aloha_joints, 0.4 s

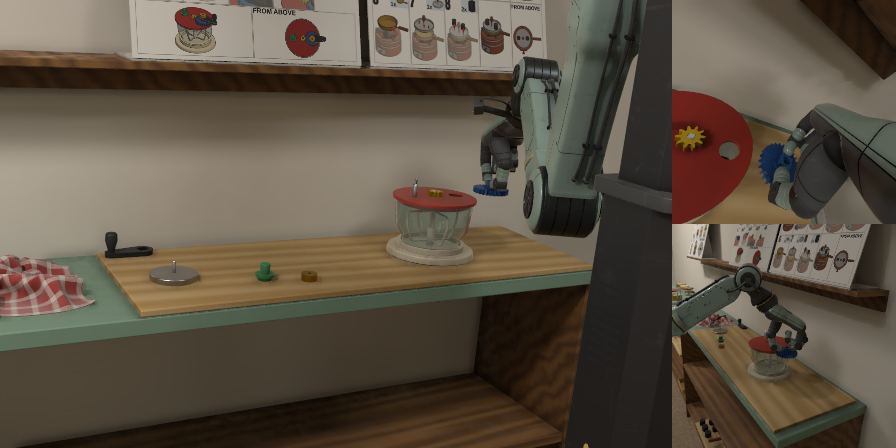R joints 27 12 111 4 -86 -7, 583 -224 961, 0 -1 -100, 94 -34 1, 10, tips 22 35 129, 24 75 131, 8 54 76, -13 52 68. Torso joints 711. Camera -775 794 1303, 86 -43 -25, -43 -90 7
[0.480, 0.209, 1.941, 0.072, -1.499, -0.114, 0.09, 0.022, 0.035, 0.129, 0.024, 0.075, 0.131, 0.008, 0.054, 0.076, -0.013, 0.052, 0.068, 0.711]

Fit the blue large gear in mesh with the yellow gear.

[0.304, 0.201, 2.081, 0.080, -1.635, -0.088, 0.00, 0.022, 0.041, 0.126, 0.025, 0.068, 0.128, 0.008, 0.054, 0.076, -0.013, 0.051, 0.068, 0.711]
